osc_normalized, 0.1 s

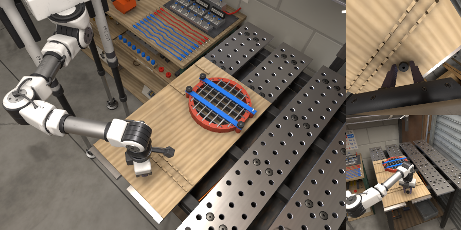R 783 -64 27, 0 -1 -100, 90 -43 0, 34. Base. Camera 1077 -176 859, -41 32 -85, 60 80 1

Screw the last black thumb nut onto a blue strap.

[0.000, 0.000, 0.000, 0.000, 0.000, 0.000, 1.00, 0.000, 0.000, 0.000]
